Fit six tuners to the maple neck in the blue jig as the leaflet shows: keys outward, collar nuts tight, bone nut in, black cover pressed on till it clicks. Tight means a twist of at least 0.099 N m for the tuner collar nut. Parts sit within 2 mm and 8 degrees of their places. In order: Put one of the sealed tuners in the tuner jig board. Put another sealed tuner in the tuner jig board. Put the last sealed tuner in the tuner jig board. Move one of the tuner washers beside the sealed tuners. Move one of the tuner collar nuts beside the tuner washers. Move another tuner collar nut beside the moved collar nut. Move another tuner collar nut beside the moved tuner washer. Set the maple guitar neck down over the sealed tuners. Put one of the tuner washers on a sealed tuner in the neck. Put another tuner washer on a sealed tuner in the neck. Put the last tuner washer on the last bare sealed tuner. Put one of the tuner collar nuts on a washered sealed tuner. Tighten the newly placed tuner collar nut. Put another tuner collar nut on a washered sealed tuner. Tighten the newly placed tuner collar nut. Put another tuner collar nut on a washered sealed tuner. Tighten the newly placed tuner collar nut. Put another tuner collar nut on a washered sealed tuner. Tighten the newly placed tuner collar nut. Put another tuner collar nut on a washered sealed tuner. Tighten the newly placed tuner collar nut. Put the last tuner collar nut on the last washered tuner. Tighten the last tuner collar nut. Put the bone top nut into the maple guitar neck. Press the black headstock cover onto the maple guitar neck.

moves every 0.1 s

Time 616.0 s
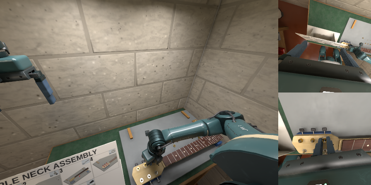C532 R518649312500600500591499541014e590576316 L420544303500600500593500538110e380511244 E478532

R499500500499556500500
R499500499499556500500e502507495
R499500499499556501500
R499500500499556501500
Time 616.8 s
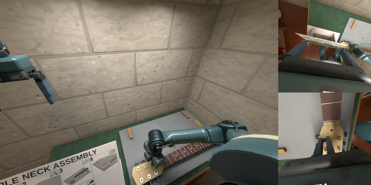C532 R518649312501600500537499407012e591584310 L420544303500600500593500538110e380511244 E478532

R499499500499556501500
R498499500499556501500
R498499500499556500500
R498499500499556500500
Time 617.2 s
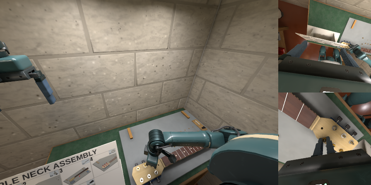C532 R518649312501600500459500409012e592588306 L420544303500600500593500538110e380511244 E478532

R498499500499556501500
R498499500499556501500
R498499500499556501500
R497499500499556501500
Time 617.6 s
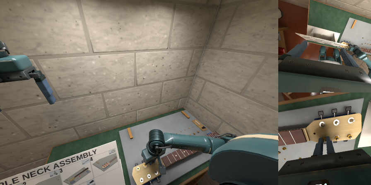C532 R518649312501600500406501467012e592593301 L420544303500600500593500538110e380511244 E478532

R497499500499556501500
R497499501499556501500
R497498501499555501500e496513486
R497498501500547501500
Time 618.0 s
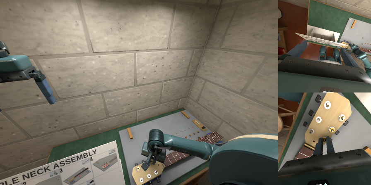C532 R519649312501600499410501544012e590599294 L420544303500600500593500538110e380511244 E478532

R497498501500534501514
R497499501500512502509
R498500500501489501500
R500501500501467500500
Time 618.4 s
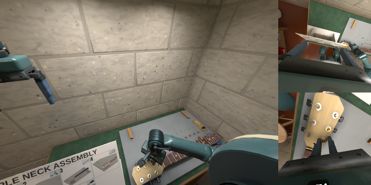C532 R518649312500600500414500550022e590601293 L421544303500600500593500538110e380511244 E478532

R500500500501452500500
R501500500501445500500
R500500500501444500500
R500501499501444500500
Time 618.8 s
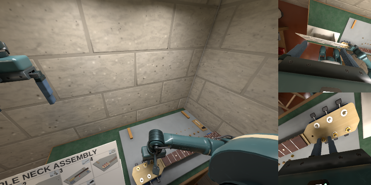C532 R518649312500600500403500475021e591595299 L420544303500600500593500538110e380511244 E478532

R500501499501444500500
R501500500501443500500
R501500500501444500500
R500500500501444500500
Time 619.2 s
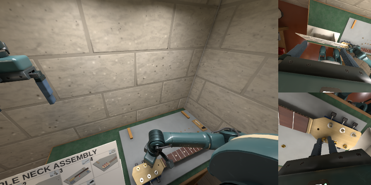C532 R518649312500600500451500413021e592589305 L420544303500600500593500538110e380511244 E478532

R500500500501443500500
R500500500501444500500
R501500500501444500500
R501500500501443500500
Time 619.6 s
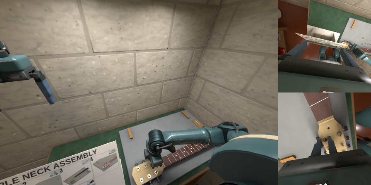C532 R518649312500600500529500404021e592585309 L420544303500600500593500538110e380511244 E478532

R500500499501443500500
R500500499501444500500
R500500500501444500500
R500500500501444500500
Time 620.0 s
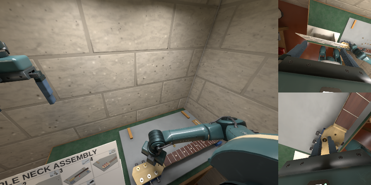C532 R518649312500600500590500456021e591580312 L420544303500600500593500538110e380511244 E478532

R500500500501444500500
R501500500501444500500
R501500500500444500500
R500500500501444500500
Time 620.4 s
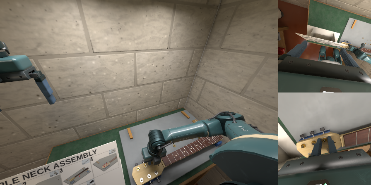C532 R518649312500600500594500534021e590576316 L420544303500600500593500538110e380511244 E478532

R500500500501444500500
R500500500501444500500
R500500500501446500500
R501500500501453500500
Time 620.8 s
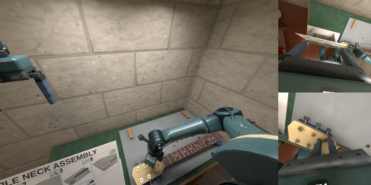C532 R518649312500600500542500591021e589573318 L420544303500600500593500538110e380511244 E478532

R500499500500464500500
R500499500500480500500
R500500500
hold
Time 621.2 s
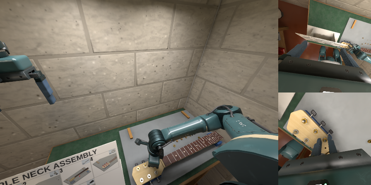C532 R518649312500600500518500598021e589571319 L420544303500600500593500538110e380511244 E478532

hold
R500500500500508500488
R500500500500519500500
R500500500499535499500
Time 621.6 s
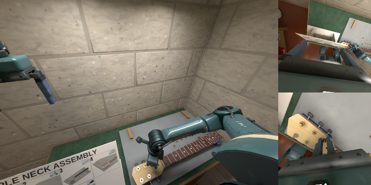C532 R518649312500600500536500593014e589571319 L420544303500600500593500538110e380511244 E478532

R500500499499548499500
R500500499499554500500
R499500500499555500500
R499500500499557500490
